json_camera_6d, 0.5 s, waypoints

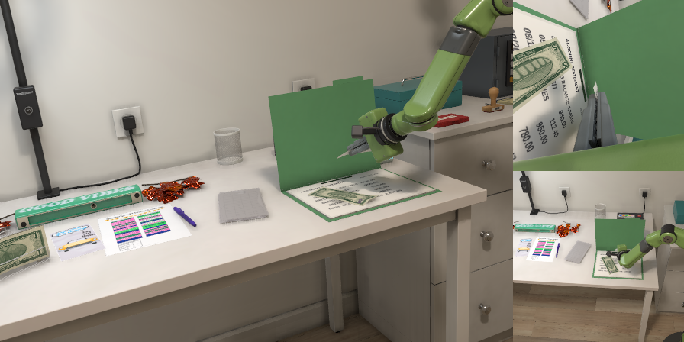R 224 -46 1256, -47 30 83, -37 -92 12, 2. Camera 439, -10 -95 -29
{"arm": {"position": [0.224, -0.046, 1.256], "rotation": [-0.803, 0.252, -0.540, -0.370, -0.922, 0.119], "gripper": 0.002}}

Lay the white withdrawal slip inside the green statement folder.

{"arm": {"position": [0.231, -0.042, 1.259], "rotation": [-0.811, 0.251, -0.528, -0.358, -0.927, 0.111], "gripper": 0.000}}
